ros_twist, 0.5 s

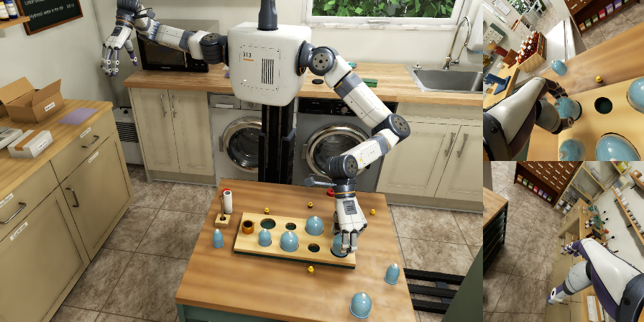R 379 -420 433, 0 0 -100, 100 0 0, 96, tips 15 -12 123, 21 106 124, 4 106 125, -13 107 122, -28 104 102. L 536 430 61, 1 0 -100, -83 -55 -1, 41, tips 15 -19 124, 24 -75 125, 6 -75 125, -10 -43 56, -22 -42 51. Base. Camera 1286 469 818, -75 -36 -55, -42 91 -2

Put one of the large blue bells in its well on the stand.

right_twist: {linear: {x: 0.000, y: 0.000, z: 0.000}, angular: {x: 0.00, y: 0.00, z: 0.00}}
right_gripper: {position: 0.096}
right_thumb: {thumb_x: 0.000, thumb_y: 0.000, thumb_z: 0.000}
right_index: {index_x: 0.000, index_y: 0.000, index_z: 0.000}
right_middle: {middle_x: 0.000, middle_y: 0.000, middle_z: 0.000}
right_ring: {ring_x: 0.000, ring_y: 0.000, ring_z: 0.000}
right_little: {little_x: 0.000, little_y: 0.000, little_z: 0.000}
left_twist: {linear: {x: 0.000, y: -0.001, z: -0.025}, angular: {x: 0.00, y: 0.00, z: 0.00}}
left_gripper: {position: 0.026}
left_thumb: {thumb_x: 0.000, thumb_y: 0.000, thumb_z: 0.000}
left_index: {index_x: 0.000, index_y: 0.000, index_z: 0.000}
left_middle: {middle_x: 0.000, middle_y: 0.000, middle_z: 0.000}
left_ring: {ring_x: 0.000, ring_y: 0.000, ring_z: 0.000}
left_little: {little_x: 0.000, little_y: 0.000, little_z: 0.000}
cmd_vel: {linear: {x: 0.000, y: 0.000}, angular: {z: 0.000}}
